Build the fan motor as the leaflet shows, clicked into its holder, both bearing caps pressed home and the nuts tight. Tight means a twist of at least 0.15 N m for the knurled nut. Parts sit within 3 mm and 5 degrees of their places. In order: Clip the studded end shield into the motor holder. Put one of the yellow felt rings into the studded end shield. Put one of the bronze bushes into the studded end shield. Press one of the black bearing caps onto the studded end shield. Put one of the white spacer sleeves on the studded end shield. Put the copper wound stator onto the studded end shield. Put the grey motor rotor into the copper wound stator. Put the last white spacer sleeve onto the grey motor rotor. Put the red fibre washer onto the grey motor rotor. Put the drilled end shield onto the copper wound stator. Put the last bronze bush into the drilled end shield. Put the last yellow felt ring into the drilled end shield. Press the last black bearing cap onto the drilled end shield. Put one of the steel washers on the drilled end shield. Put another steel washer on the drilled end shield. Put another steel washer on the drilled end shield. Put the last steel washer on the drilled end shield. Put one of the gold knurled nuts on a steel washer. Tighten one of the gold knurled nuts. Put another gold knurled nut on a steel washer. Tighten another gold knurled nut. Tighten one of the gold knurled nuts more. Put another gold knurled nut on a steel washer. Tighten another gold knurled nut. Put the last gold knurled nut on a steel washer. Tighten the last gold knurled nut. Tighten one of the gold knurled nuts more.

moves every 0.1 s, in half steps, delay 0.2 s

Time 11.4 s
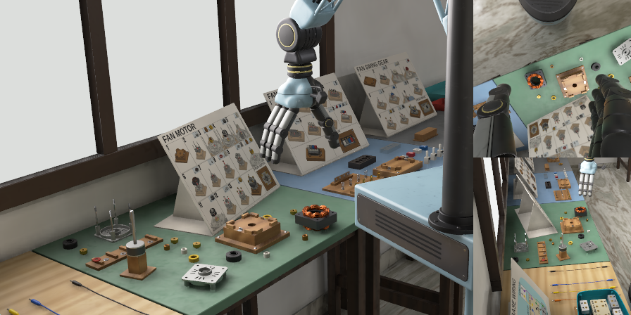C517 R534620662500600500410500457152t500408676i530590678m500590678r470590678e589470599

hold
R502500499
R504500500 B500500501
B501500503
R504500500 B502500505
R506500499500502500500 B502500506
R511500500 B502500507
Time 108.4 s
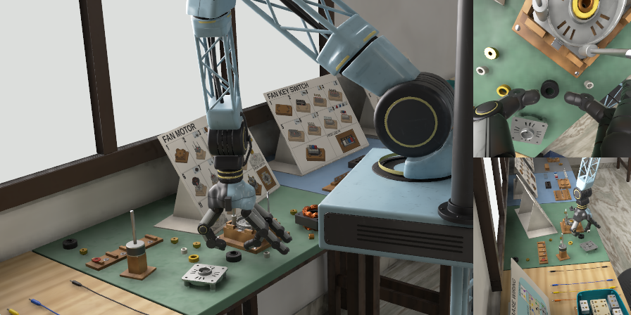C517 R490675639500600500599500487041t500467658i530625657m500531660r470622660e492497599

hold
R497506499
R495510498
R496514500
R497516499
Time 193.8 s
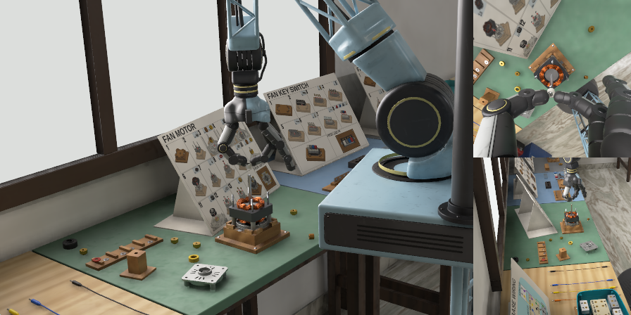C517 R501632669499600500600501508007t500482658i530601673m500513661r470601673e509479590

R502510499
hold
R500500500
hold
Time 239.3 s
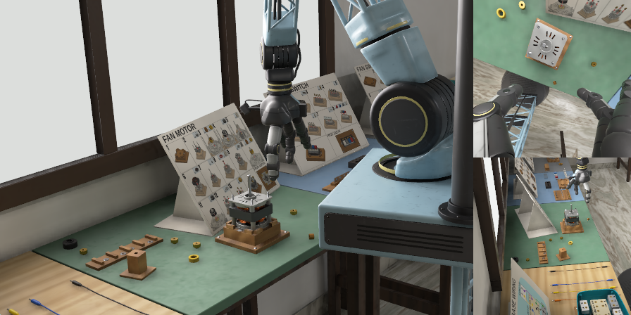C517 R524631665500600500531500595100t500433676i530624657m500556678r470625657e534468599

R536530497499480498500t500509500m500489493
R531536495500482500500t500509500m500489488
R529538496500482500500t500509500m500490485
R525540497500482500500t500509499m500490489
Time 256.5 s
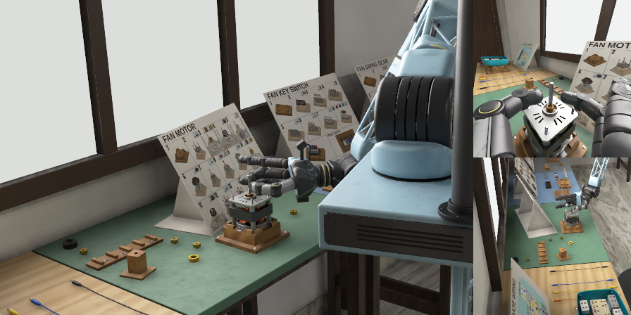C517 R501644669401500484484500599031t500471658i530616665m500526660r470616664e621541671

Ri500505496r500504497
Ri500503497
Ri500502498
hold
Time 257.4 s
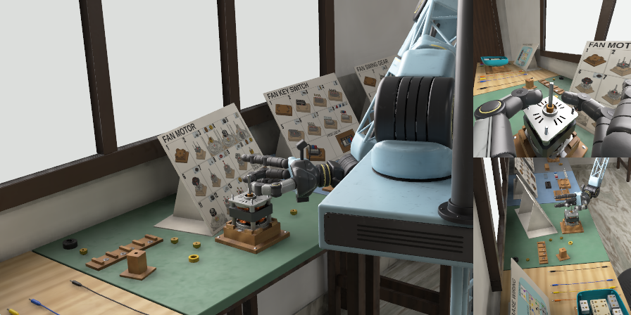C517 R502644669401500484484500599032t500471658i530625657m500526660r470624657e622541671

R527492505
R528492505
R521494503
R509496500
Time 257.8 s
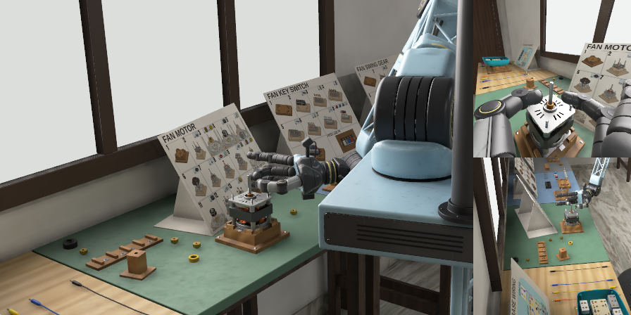C517 R506642670401500484484499599032t500471658i530625657m500526660r470624657e624538669

hold
R500500500
hold
hold
hold
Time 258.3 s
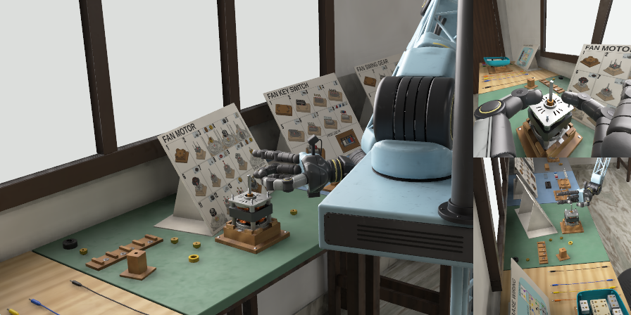C517 R509642670401500484484500599032t500471658i530625657m500526660r470624657e625537668

R504490498501500493500
R507482497502498486500
R512472492505496478500
R512466492505496473500
R511462491506496469500
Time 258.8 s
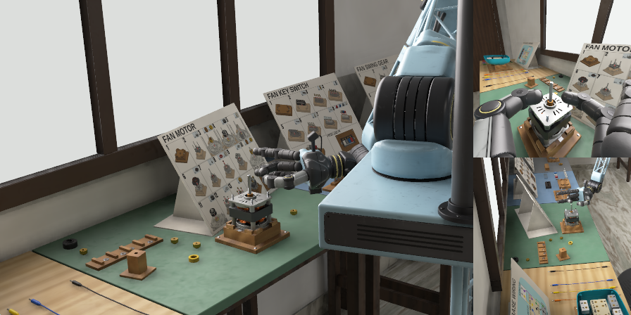C517 R510640670402507483483500599032t500471658i530625657m500526660r470624657e622527665

R508464488506496469500
R500468485508494470500
R492474482508492470500
R485480482508490470500
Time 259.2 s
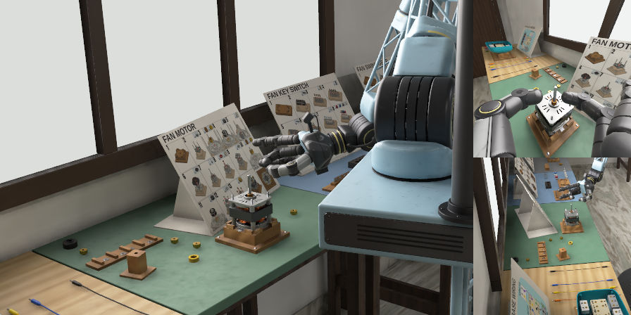C517 R512632667406529481480500598032t500471658i530625657m500526660r470624657e612503654

R484484483511488471500
R482486484512486473500
R479488483513486475500
R476492480512486473500
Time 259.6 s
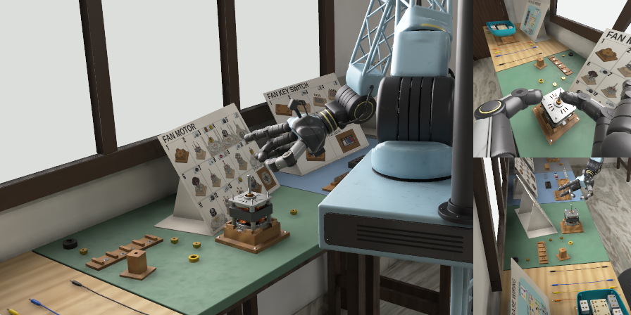C517 R509629664416550477473498596032t500471658i530625657m500526660r470624657e598487644

R475492478512486473500
R473492479512486473500
R470492478512486473500
R469494479512486473500
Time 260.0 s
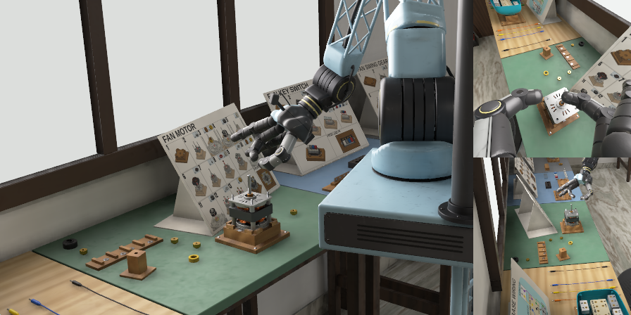C517 R504628659430567475462496593032t500471658i530625657m500526660r470624657e584478634

R469496479512488473500
R469498479512488473500
R469498479512486473500
R469500481512486473500e442484460
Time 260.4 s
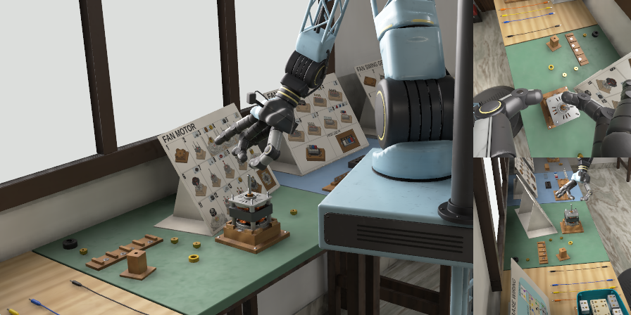C517 R498627655447581475453497588032t500471658i530625657m500526660r470624657e570471624

R472502482513488475500
R467508480512486479500
R456514476513482481500
R450524477516478482500
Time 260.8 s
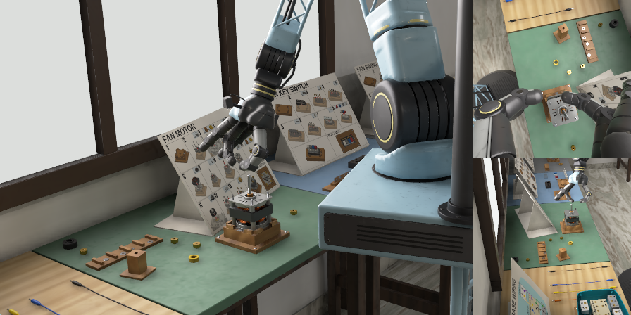C517 R492628651466591478444499583032t500471658i530625657m500526660r470624657e558469617

R448530477517478484500
R451534478516478486500
R449538479516478486500
R449540479516476486500e422522483
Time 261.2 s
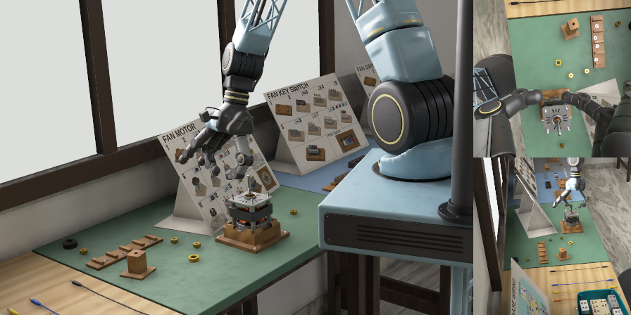C517 R481634646482597484430498572032t500471658i530625657m500526660r470624657e543471614

R450542477518476485500e426526487
R453544479518478485500e425528486
R457546482518478485500e418532474
R462554484514480487500e419536475
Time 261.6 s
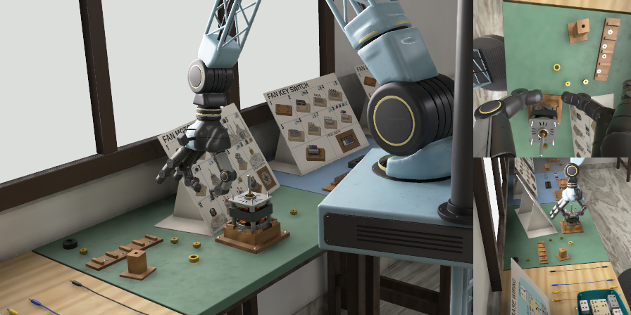C517 R472642642493599492420499560032t500471658i530625657m500526660r470624657e526477611

R472566486e427544494
R481576493504496498500e437550511
R493582499
R499574498
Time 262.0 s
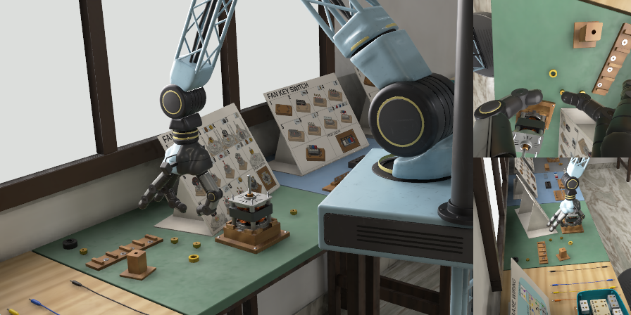C517 R464655639500600499414501551032t500471658i530625657m500526660r470624657e511486610

R502556499
R500534500
R500514500
hold
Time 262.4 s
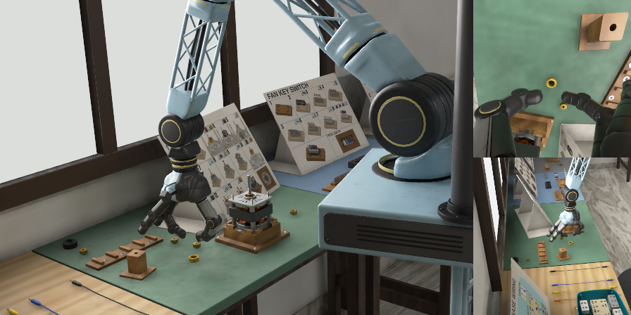C517 R464669639501600500414501551032t500471658i530625657m500526660r470624657e503495614

hold
hold
hold
R500506500
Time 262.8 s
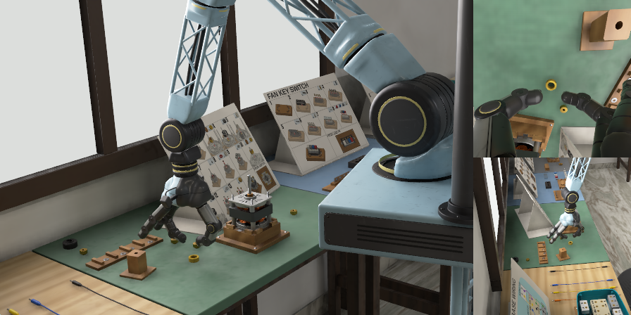C517 R464670639500600500414500551032t500471658i530625657m500526660r470624657e503495614

R503514501
R503522501
R503528501
R501530502
R501528502
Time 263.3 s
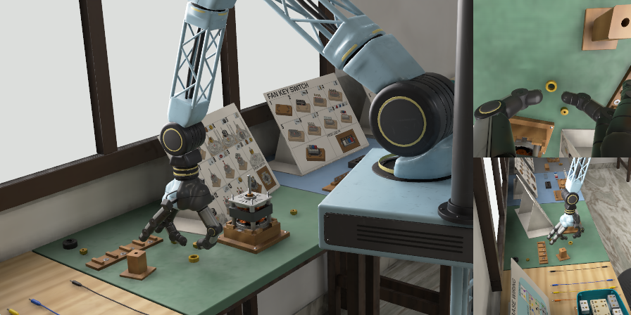C517 R464674639500600500414500551032t500471658i530625657m500526660r470624657e501498616

R503522501
R502516499
hold
hold
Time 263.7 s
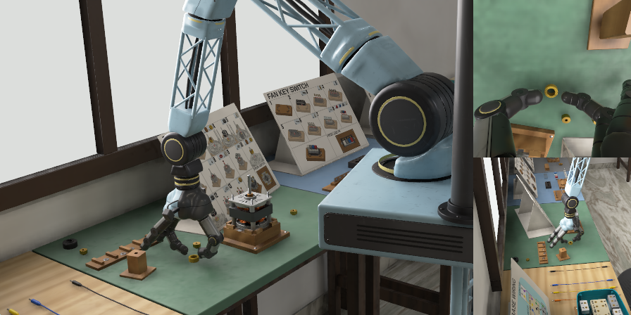C517 R464680639500600500414500551032t500471658i530625657m500526660r470624657e499502618

hold
R500500500
hold
hold
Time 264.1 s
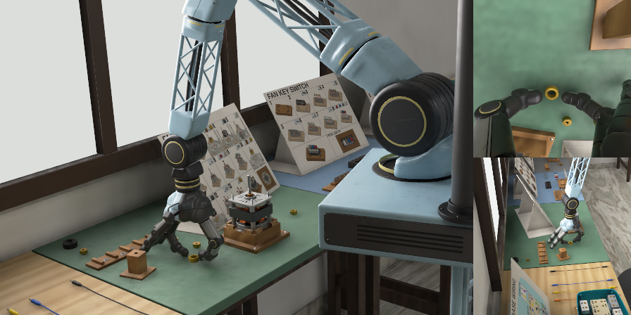C517 R464680639500600500414500551032t500471658i530625657m500526660r470624657e499502618

Rt500502500m500498500
Rt500505500m500495500
Rm500495500
Rt500504500m500495500
Rt500503500m500495500
Rt500503500m500495500
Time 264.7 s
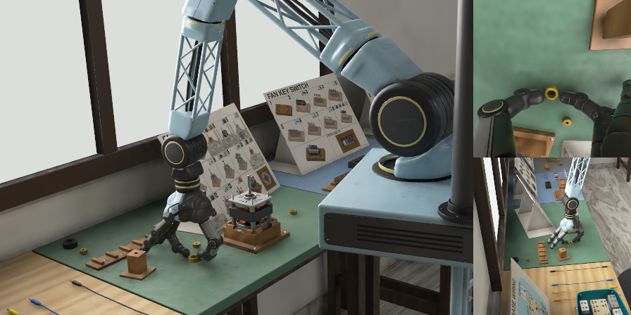C517 R464680639500600500414500551021t500476658i530625657m500521660r470624657e499502618

Rt500503499m500495499
Rt500500499i500499501m500498499
Rt500502498i500495505m500495497r500495504
Ri500493506r500493506
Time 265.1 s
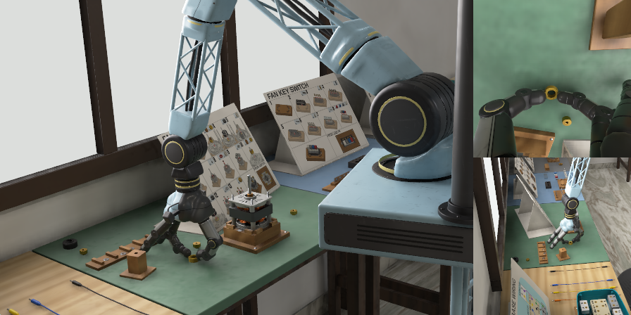C517 R464680639500600500414500551018t500477659i530625657m500518661r470624657e499502618

Rt500503498i500493506m500495498r500492506
Ri500492506r500492506
Ri500492506r500492506
Ri500492506r500492505
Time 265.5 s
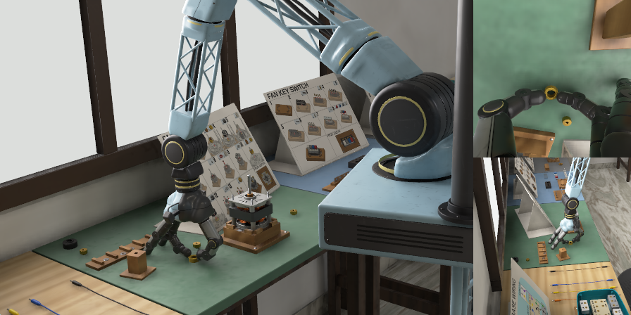C517 R464680639500600500414500551018t500477658i530617664m500518660r470616664e499502618

Ri500492505r500492505
Ri500495503r500492505
hold
Ri500495503r500493504
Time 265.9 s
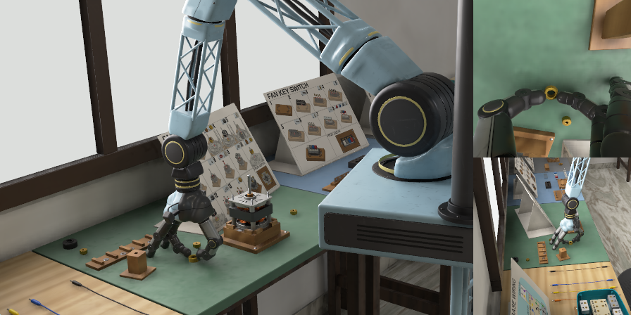C517 R464680640500600500414500551018t500477658i530609669m500518660r470608669e499502618

hold
hold
R502498499
R502492499i500496502r500495503
R502486499
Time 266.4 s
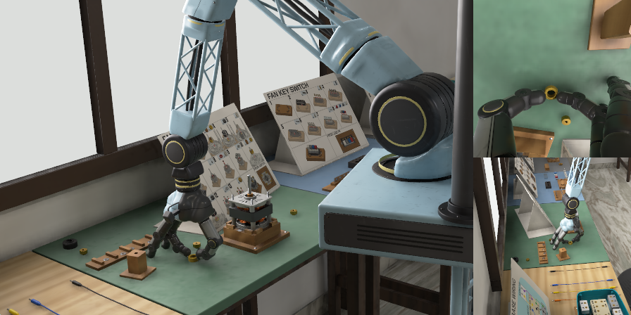C517 R464679640499600501414499551018t500477658i530606671m500518660r470604671e499502618

R500482500i500497502
R500476500i500497501
R501468502
R503462503
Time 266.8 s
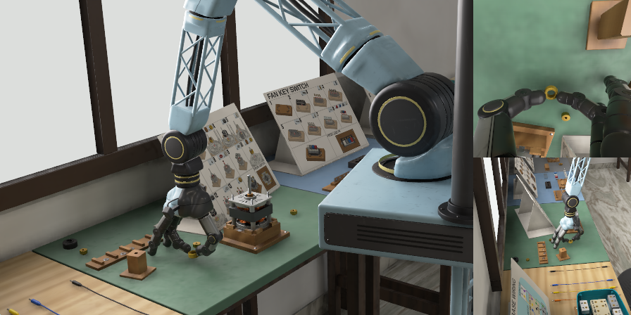C517 R464676640500600500414500551018t500477658i530602673m500518660r470600674e501499616

R503456503
R504438505
R507422506
R513414509
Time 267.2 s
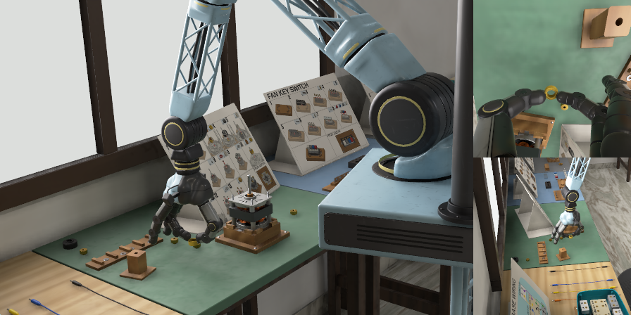C517 R465665640500600500414500551018t500477658i530600674m500518660r470600674e507491613

R520416515
R528420523499504498500
R534424531499508498500
R540430535500510500500
